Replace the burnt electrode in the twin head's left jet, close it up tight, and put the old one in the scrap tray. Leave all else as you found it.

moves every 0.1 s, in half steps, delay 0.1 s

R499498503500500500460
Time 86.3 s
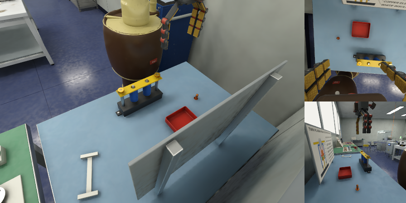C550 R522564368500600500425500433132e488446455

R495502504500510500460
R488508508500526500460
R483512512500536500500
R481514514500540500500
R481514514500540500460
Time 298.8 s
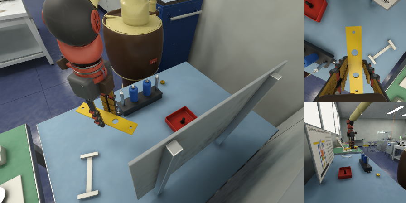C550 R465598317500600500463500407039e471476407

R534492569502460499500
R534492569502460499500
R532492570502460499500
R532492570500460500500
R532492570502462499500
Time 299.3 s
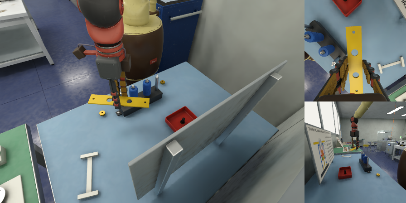C550 R472597332500600499494499400039e475467419

R532492570502462499500
R532492570502460499500
R534492569500460500500
R532494570500460500500
R532498570502462499500
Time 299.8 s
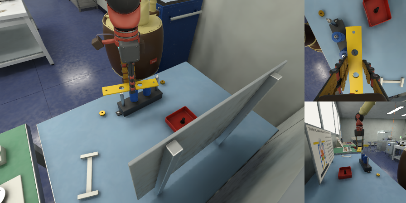C550 R482596351500600499531499405039e478459431

R531504566502462499500
R529512560502464499500
R520518544502474499500
R510520524
R503512510
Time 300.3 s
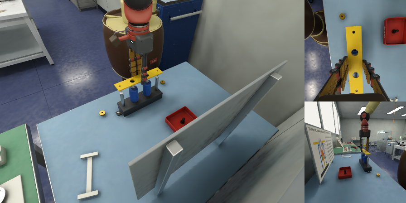C550 R488599364500600500557500418039e481456439

hold
hold
hold
hold
R501506502
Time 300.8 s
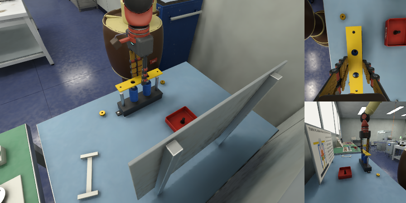C550 R488601365500600500557500418039e481457438

R500514500
R500520500
R501518502
R499518504
R499514504
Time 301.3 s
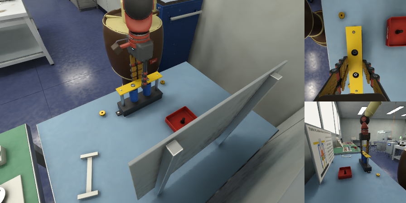C550 R489605365500600500557500418039e481459435

R499508503
hold
Re501494491
hold
hold
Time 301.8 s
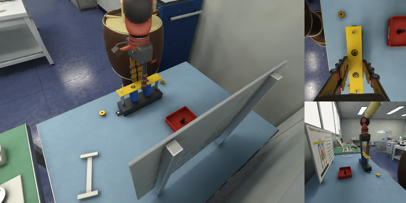C550 R488607365500600500556500417039e482460434

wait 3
R501498502
hold
hold
R501498504498500501515
R501498504498500501514
hold
hold
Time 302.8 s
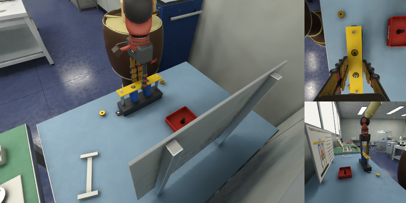C550 R488607365500600500557500418039e482459433

R499498503
hold
hold
hold
hold
R501496504500500500500
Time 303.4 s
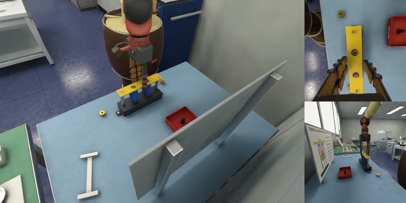C550 R488608364500600500557500418051e482459433

hold
hold
hold
R499482503
R501464504500500500484
R508446512500502500500
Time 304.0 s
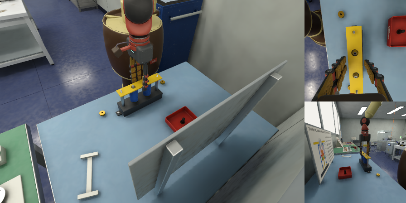C550 R488608365500600500557500418053e482459434

R520442530500504500500
R539452553500508500500
R556468573500510500500
R566488584500510500500
R567498586500510500500
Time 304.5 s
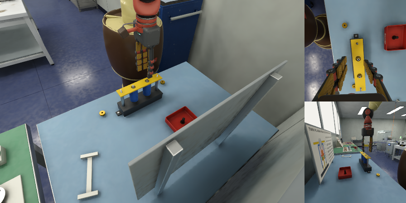C550 R496596374500600499552500415046e483452447

R565508587502510499500
R564516585501510497500
R557538576501510497500
R547560565501510497500
R530586541502510499500
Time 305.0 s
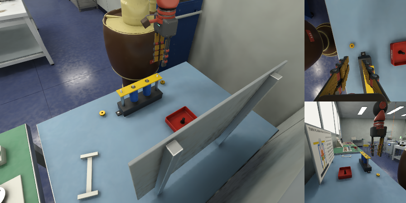C550 R512599394499600499545499411037e488450457

R515598521501510497500
R504602507501510497500
R499592503
R496570501
R498546501
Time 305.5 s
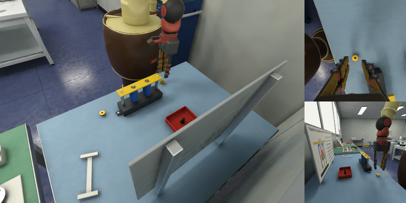C550 R517623399499600500538500407037e497460443

R499522503
hold
hold
R498498501500502500500
hold
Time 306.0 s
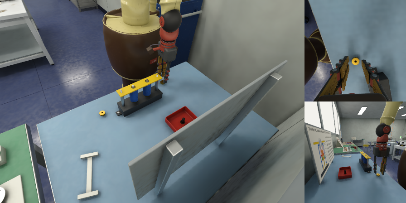C550 R516629400500600500538500407037e499464438

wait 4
R498496501
hold
hold
hold
R498512501
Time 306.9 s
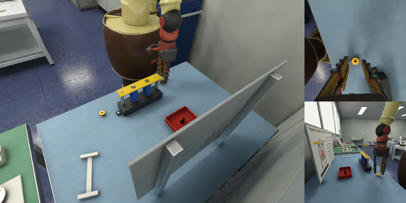C550 R516629399500600500537500407037e499464438

R497526499
R497532499
R497524499
R499512503
hold
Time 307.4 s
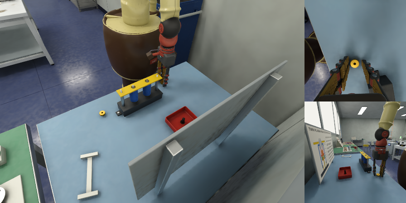C550 R516635399500600500537500407037e500468434

hold
R498496501500500500477
hold
hold
hold
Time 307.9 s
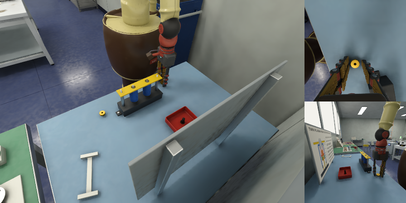C550 R516636399500600500537500407037e501469433

hold
hold
hold
hold
hold
hold
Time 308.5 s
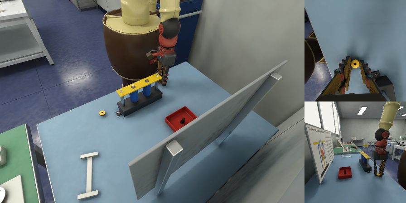C550 R516635399500600500537500407024e501469433

hold
hold
hold
hold
R499490503
R499480503
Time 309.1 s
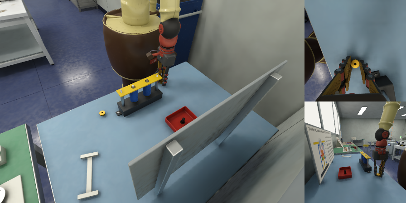C550 R516635399500600500537500407023e501469433

R499470503
R499466503
R500468500
R500476500
R498486501
